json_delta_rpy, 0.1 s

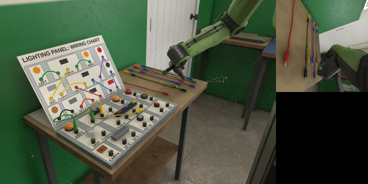R 137 -498 908, -56 -14 -81, 6 -99 13, 11, tips 15 29 124, 15 65 125, 6 44 74, -10 40 65. Camera 588 395 1332, -22 -86 -47, -97 25 1

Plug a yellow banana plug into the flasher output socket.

{"arm": {"position": {"x": 0.8, "y": 0.0, "z": 1.5}}}
